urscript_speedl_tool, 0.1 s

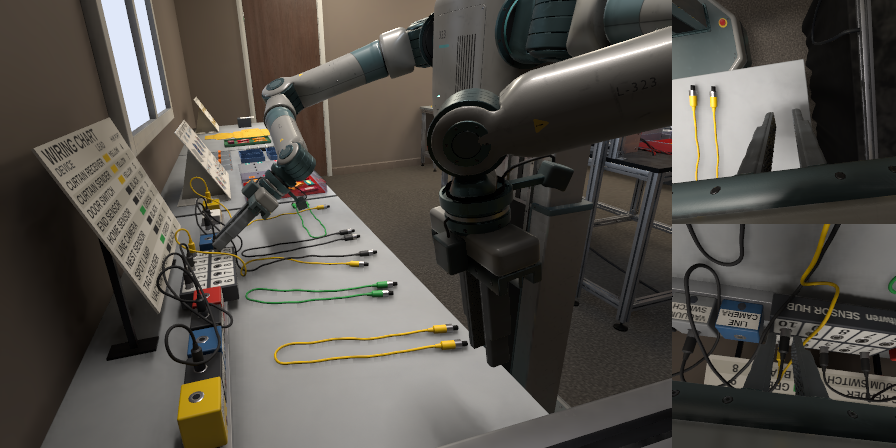R -292 367 872, -74 64 -21, 27 -1 -96, 22. L 164 320 400, 16 99 5, 26 0 -96, 24. Base. Camera 447, -2 36 93, 100 6 0

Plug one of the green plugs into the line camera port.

speedl(in_tool([-0.029, 0.002, -0.127, -0.01, 0.42, -0.05]), a=5) # right
rq_move(211) # right
speedl(in_tool([0.000, 0.000, 0.000, 0.00, 0.00, 0.00]), a=5) # left
rq_move(206) # left
set_base([0.000, 0.000, 0.00])
